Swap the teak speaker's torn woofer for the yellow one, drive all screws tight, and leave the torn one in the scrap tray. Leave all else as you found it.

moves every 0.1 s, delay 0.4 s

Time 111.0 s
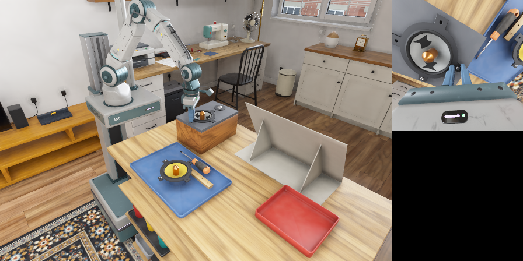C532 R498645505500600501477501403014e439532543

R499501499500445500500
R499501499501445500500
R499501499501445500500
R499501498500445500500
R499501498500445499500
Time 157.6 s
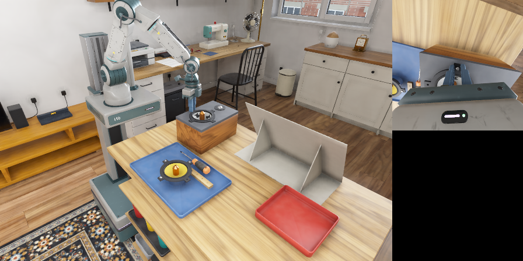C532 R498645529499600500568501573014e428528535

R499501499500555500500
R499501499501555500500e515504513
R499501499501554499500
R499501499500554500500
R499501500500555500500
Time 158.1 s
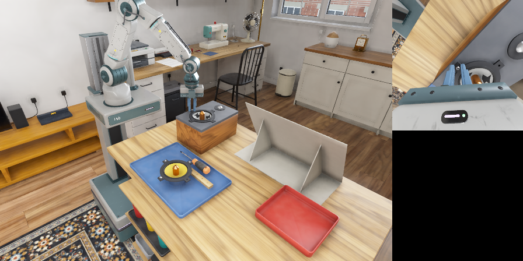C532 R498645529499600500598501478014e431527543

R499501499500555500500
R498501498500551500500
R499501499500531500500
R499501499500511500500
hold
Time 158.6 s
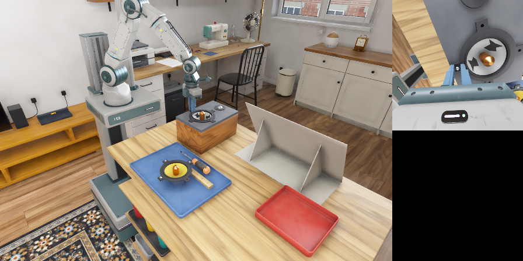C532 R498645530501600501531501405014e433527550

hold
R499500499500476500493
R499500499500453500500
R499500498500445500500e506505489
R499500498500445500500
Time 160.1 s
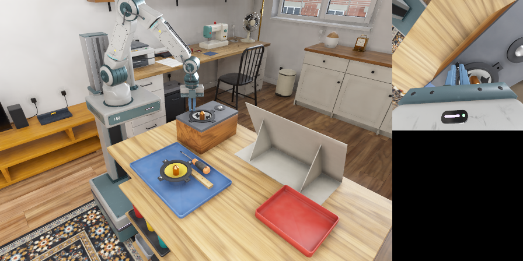C532 R498645529499600500593501536009e429528538

R498501499500446501500
R498501499501446500500
R498501499501445500500e508513481
R498501499500445500500
R498501499500445500500
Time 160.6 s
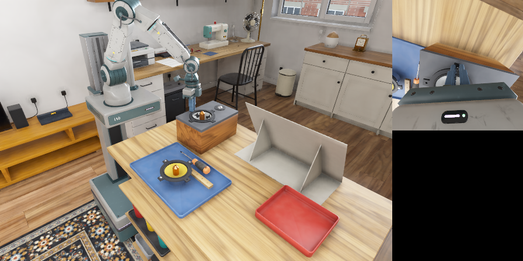C532 R498645529499600499526501597009e426530530

R498501498500445500500
R498501498500446500500e510518480
R498502498500446500500
R498502498500445500500
R498502498500445500500
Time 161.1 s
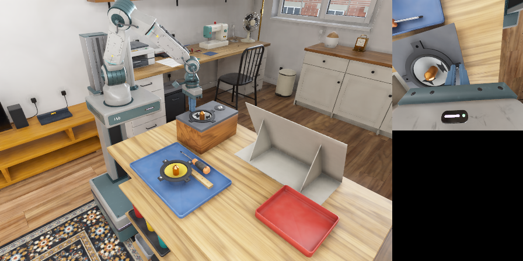C532 R499645529500600499430501571009e423534519

R498502498500446500500
R498502498500446500500e514524480
R499501498500445500500
R499501498501449500500
R499501498501469500500
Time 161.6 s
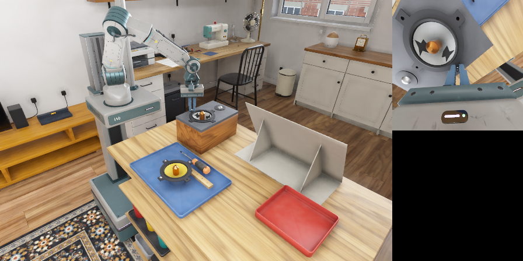C532 R499645530501600499403501475009e420542507

R499501498500493500514
R499502498500521500506
R499501499500544500500
R499501500500554500500e521487525
R499501500500555500500
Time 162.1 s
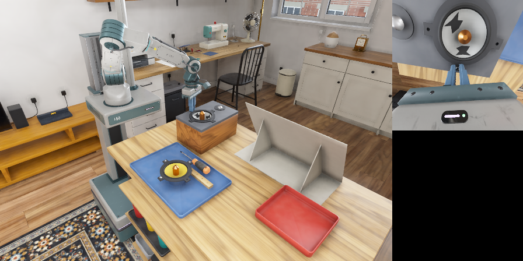C532 R499645530501600501450502414009e418549499

R498501499500555500500
R498501499500555500500
R499501499500555500500
R499501498500555500500e521494522
R499501498501554500500
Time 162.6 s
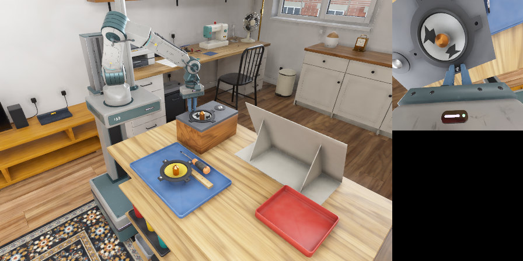C532 R499645529501600500402501481015e420540510

R499501498501554500500
R499501499500555500500
R499501500500555500500
R498501500500555500500
R499501498500554500500
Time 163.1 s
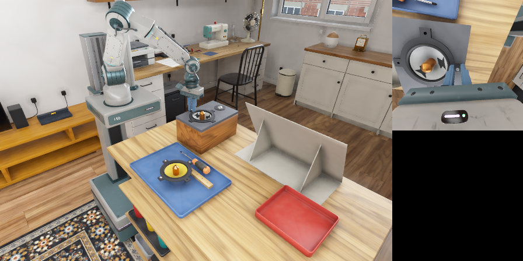C532 R499645528500600499434501575015e423533521

R499501499500554500500
R500501499500555500500e517501516
R499501499500555500500
R499501498501555500500
R499501499501554500500
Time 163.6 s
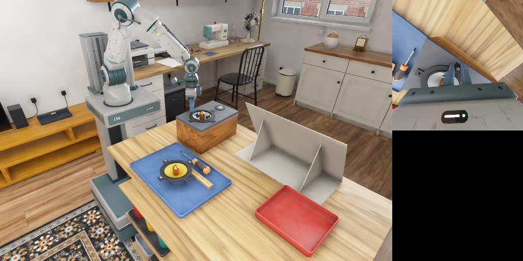C532 R498645529499600499532501595015e427529532

R499501499500554500500
R499501499500555500500
R499501499500555500500
R498501499500555500500
R498500499500555500500
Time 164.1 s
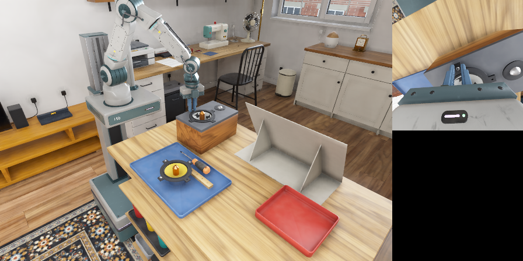C532 R498645529499600501598501520015e430528539

R499500499500554500500
R499501499500554500500e515505514
R499501499500555500500
R499501498500551500500
R499500499500531500500
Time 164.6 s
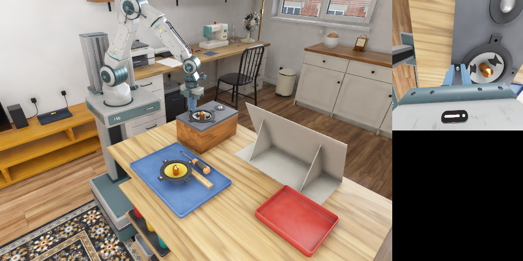C532 R498645530500600501559501419015e432527547

R499501499500511500500
hold
hold
R498501499500476500493
R498501499500453500500
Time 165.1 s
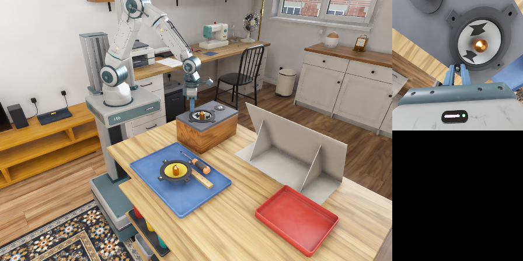C532 R499645530501600501493501400015e434527551

R498501498500446500500
R498501498501445500500
R498501498501445500500
R498501498500445500497e506506488
R498501498500445500505
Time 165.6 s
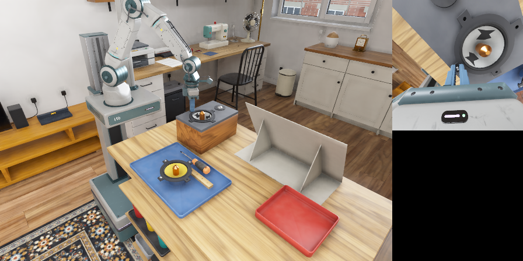C532 R498645530500600501536501407009e432527548

R498501498500445500500
R498501498500445500500
R498501498500446500500
R498501498500446501500
R498501498500445501500
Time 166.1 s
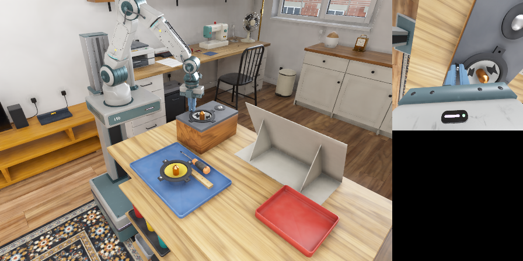C532 R498645530499600501599501485008e429527541

R498501498500445500500e508510484
R498501498500445500500
R497501498500445500500
R497501498500446500500
R498501498500446501500
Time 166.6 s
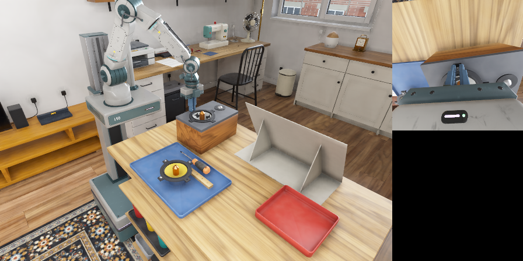C532 R498645529499600499563501578008e427529533

R498501498500445501500
R498501498500445500500e509516481
R498501498500445500500
R498501498500445500500
R498501498500445500500
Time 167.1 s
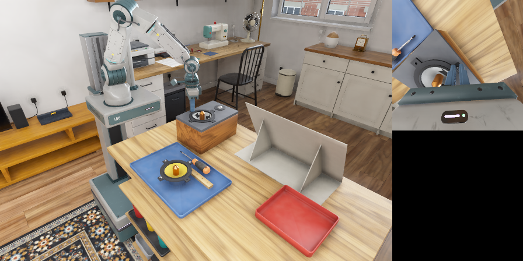C532 R499645529500600499465501594008e424532523

R498501498500446500500
R498501498500446500500e512522479
R498502498500445500500
R498502498501445500500
R498502498500445500500
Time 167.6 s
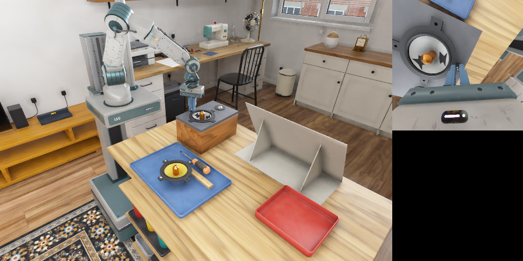C532 R499645529501600499401501516008e421538512

R498502498500449500500
R498502498500469500500
R498502498500493500515
R498502498500522500506
R499502499501544500500e521491519
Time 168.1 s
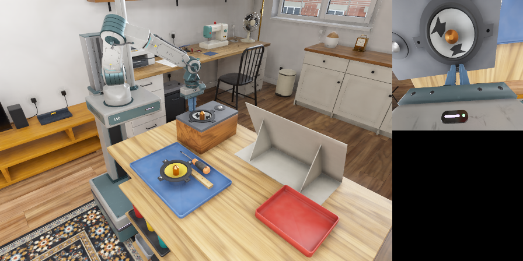C532 R499645530501600500436501423008e418548500

R499501500501553500500
R499501500500555500500
R499501500500555500500
R499501499500555500500
R498501499501555500500e521493523
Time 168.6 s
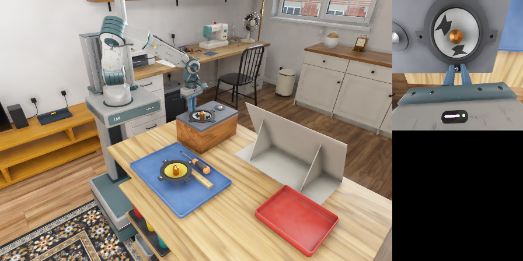C532 R499645529502600500418501442015e419544504

R499501499501555500500
R499501499500555500500
R499501500500555500500
R499501500500555500500
R499501498500554500500e519499519
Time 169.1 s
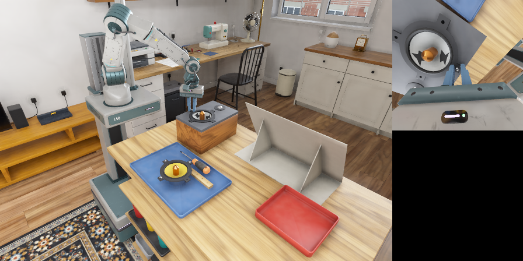C532 R499645529501600499409501542014e422536516

R499501498501554500500
R499501498501555500500
R499501499500555500500
R499501499500555500500
R499500499500554500500
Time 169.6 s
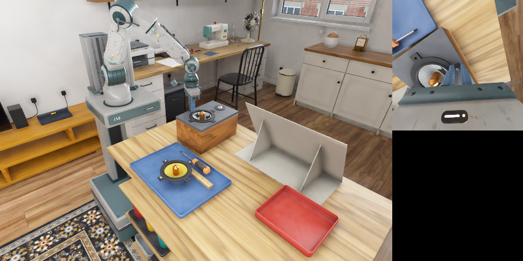C532 R498645529500600499490501600015e425531527

R498500499500554500500
R498501499500555500500
R499501499501555500500
R500500499501555500500e516503513
R499500499500554500500
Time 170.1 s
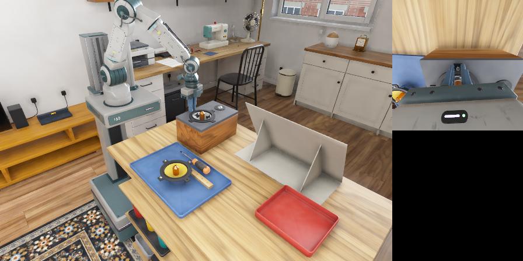C532 R498645529499600499581501558014e428528537

R498501498500554500500
R498502499500555500500
R499501499500555500500
R499501499500551500500
R499501498500531500500
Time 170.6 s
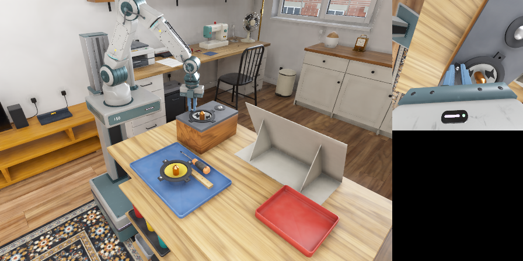C532 R498645530499600501591501459014e431527544

R498501498500511500500
hold
R499501499
R499501499500495500493
R499501499500476500500
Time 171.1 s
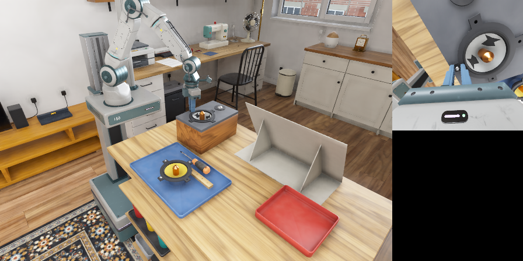C532 R498645530500600501534501406014e433527549

R499501498500456500500
R499501499500447500500e506506489
R499501499501445500497
R499501499501445500500
R499501499500445500500
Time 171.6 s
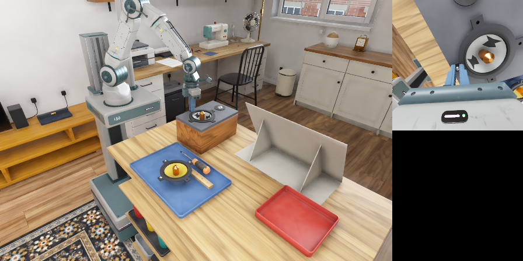C532 R498645530500600501564501423009e432527547

R498501499500445500500
R498501500500445500500
R498501500501446500500
R498501499501446500500
R498501499500445500500e508510484
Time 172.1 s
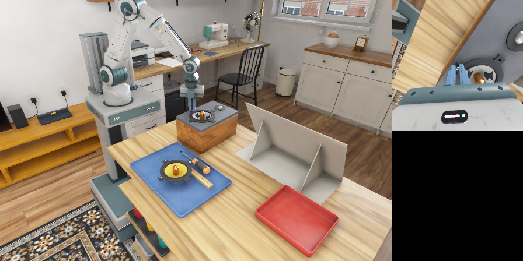C532 R498645529499600500599501516008e429527539

R498501499500445500500
R498501499500445501500
R498501499500445501500
R498501499500445500500
R498501499500446500500
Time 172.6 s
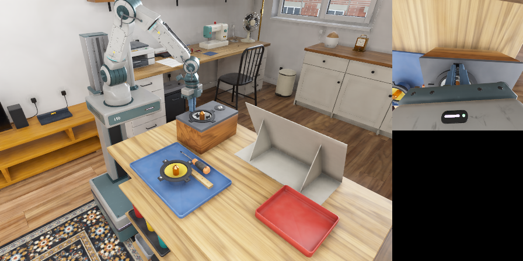C532 R498645529500600499545501589008e426529531

R498501498500446500500e509516480
R498501498500445500500
R498501498500445500500
R499501498500445500500
R499501499501446500500
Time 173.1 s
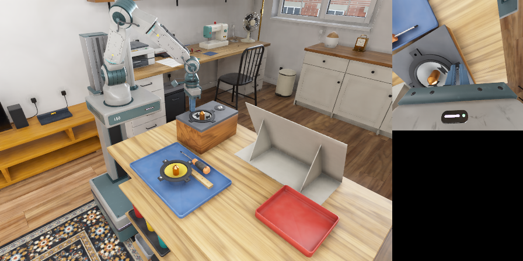C532 R499645529500600498446502584008e423533521

R498501498500446500500
R498501498500445500500e513523480
R499501499500445500500
R499501499500445500500
R499501499500449500500
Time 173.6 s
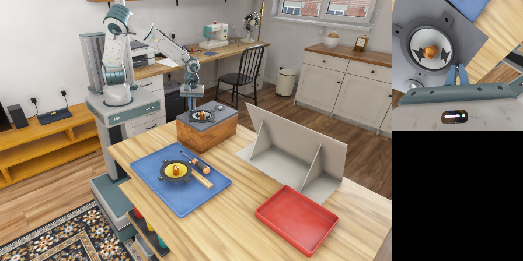C532 R499645530501600500401501485008e420540509

R499500498500469500500
R499499498500489500500
hold
hold
hold
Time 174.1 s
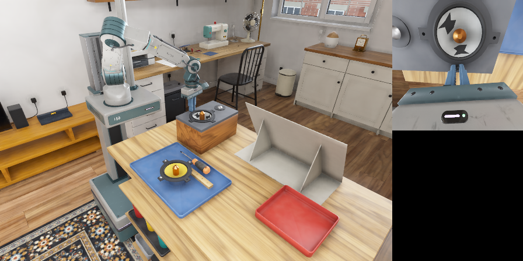C532 R499645530501600501450501414008e418549499

R499491498
R499480498e510499506
R499472495e507497507
R498471488501502500500
R498478472501508500500
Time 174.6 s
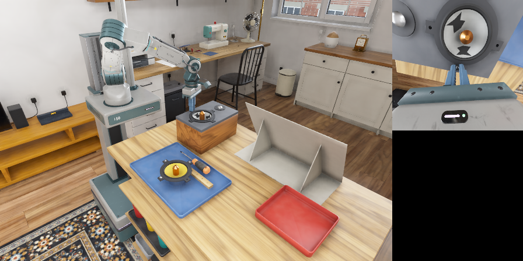C532 R499643530501600500451501413008e418548499

R497489456500514500500
R497498448500523500500
R497502448500530500500
R497503447500533500500
R498503447500534500500
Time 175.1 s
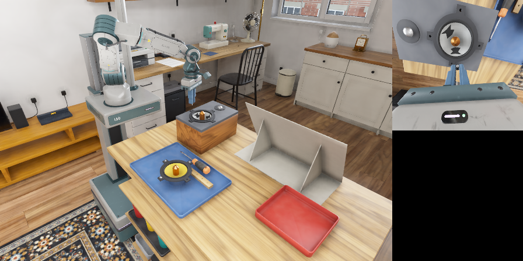C532 R499631519501600500442501419008e410546499

R498502447500534500500
R498501448500533500500e517510496
R498501449500533500500e519511495
R498502448499533500500e521512496
R497504448499533500500
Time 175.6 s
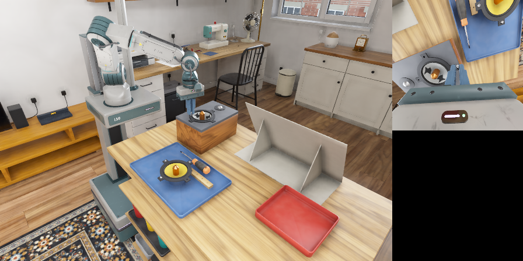C532 R498631490501600500405501468008e409547497

R497505448500533500500
R497506448500533500500
R499508449500533500500
R500515452499533500500
R499522455499533500500
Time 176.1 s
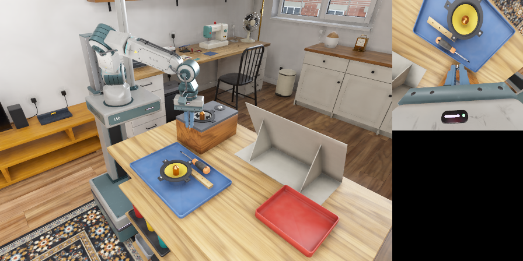C532 R496632461501600500405501530008e412555492

R498527461500533500500
R497529466500533500500
R497530473499533500500
R498530479499534500500
R499528486500534500500
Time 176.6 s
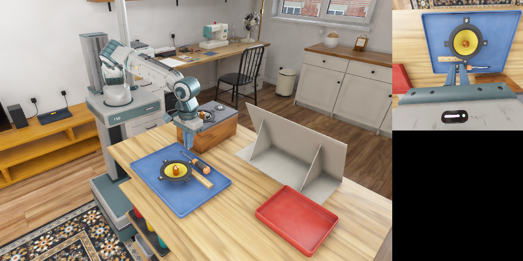C532 R495641436500600500442500581008e422569487

R499525491500532500500e514514502
R499520495500526500500
R499515498500518500500
R500508499499510500500
R499503499
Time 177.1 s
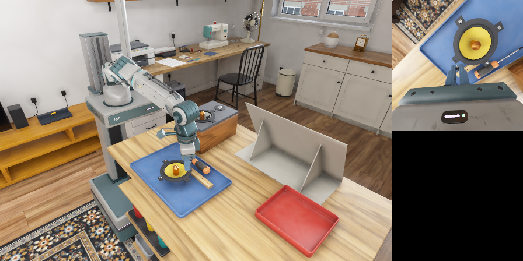C532 R494657426499600499506501600008e429582484

R498501499500500500500
hold
hold
R499503499
R498506499
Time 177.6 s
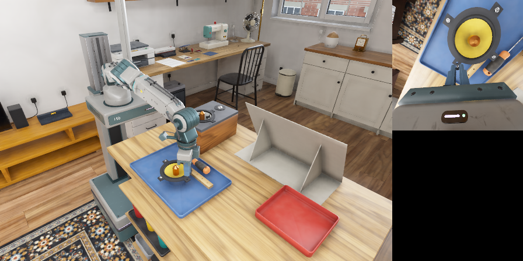C532 R494659425499600499519501598008e429583484

R497508498
R498507498
R500506499
R500505500
R500504500
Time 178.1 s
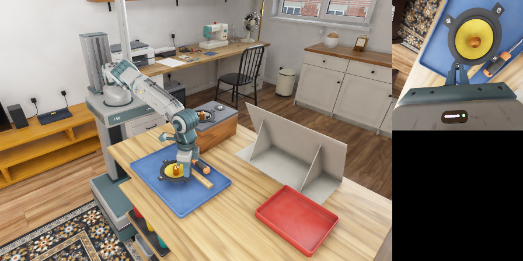C532 R493661425499600499519501598008e429584483

R499503499
R500503499
R500504499
R499505499
R499505499
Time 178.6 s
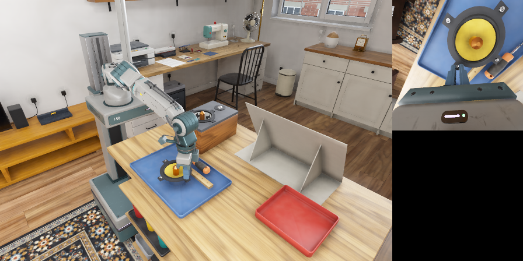C532 R493663425499600499519501598008e429585483

R499505499
R500505499
R500505499
hold
R499501499500500500507
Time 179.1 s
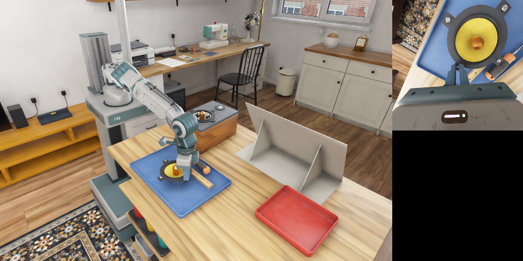C532 R493665425499600499519501598008e429586483

R499501499
hold
hold
hold
hold
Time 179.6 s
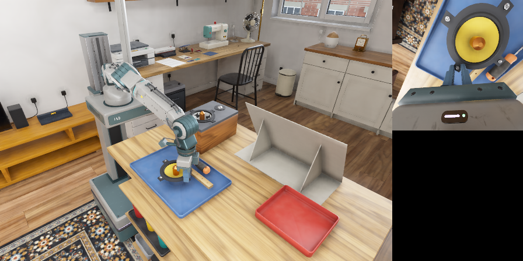C532 R493666425499600499519501598015e429586483

R499491500501500500529
R500480501
R501469505500501500500
R502463510500502500500
R503459517500503500500
R503458523500503500500
R504461530500503500500e499462519
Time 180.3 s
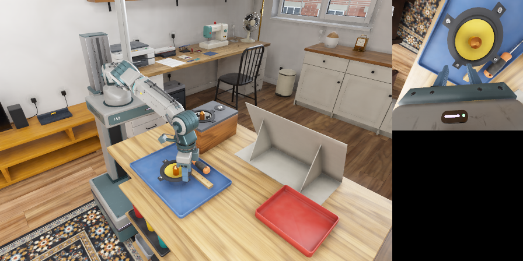C532 R494656427499600499520501598044e429582484

R505467537501503500500e499464521
R506476542501503500500
R507485546501503500500
R508492549501503500500
R508497551500503500500
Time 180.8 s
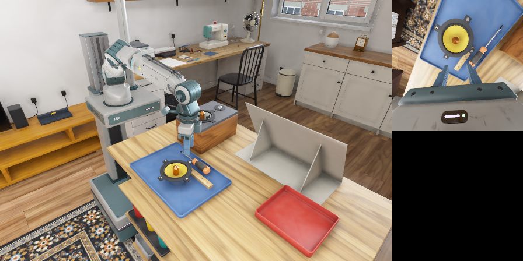C532 R496636441499600499525501597044e424562491

R508499550500503500500
R508500549501503500500
R508501548501503500500
R509502549501503500500
R508502549501503500500e516492521
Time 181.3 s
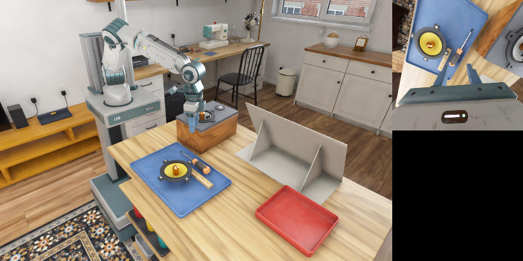C532 R501631468499600499531502595044e422546503

R507502548500502500500e516494520
R506502543500503500500
R506500539501503500500
R505501533501503500500
R503502528500503500500
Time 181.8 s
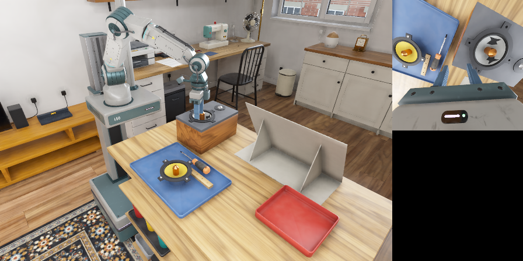C532 R507632495499600499536501593044e424539514

R502502523500503500500
R502501518501502499500
R500501509501501499500
R499501502
hold
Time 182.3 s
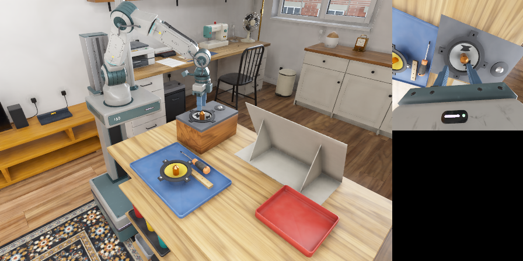C532 R510632514499600499542501591044e427535521

hold
R499508499
R500516499
R500521499500500501500
R499522498
R498521499
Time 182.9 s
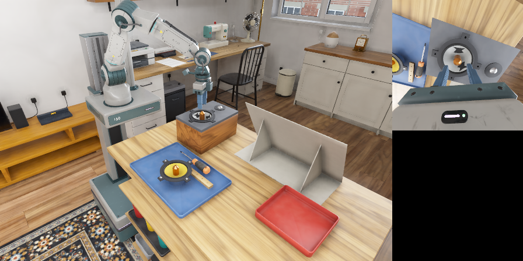C532 R510634516500600499542501591044e428535522

R498518499
R499514499
R499510499
R498505499
hold
